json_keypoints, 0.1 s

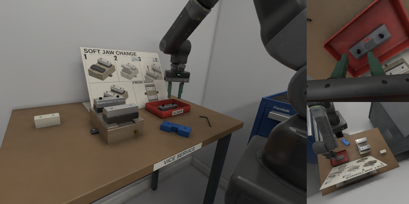R 524 -185 73, 0 0 -100, 67 74 0, 40. Camera 133 419 265, 62 -72 -31, -74 -67 7
{"arm": {"points": [524.2, -185.7, 192.6, 503.7, -207.6, 72.6, 544.1, -163.2, 72.6]}}

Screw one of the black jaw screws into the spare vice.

{"arm": {"points": [524.6, -186.1, 189.2, 504.1, -207.9, 69.2, 544.5, -163.5, 69.3]}}
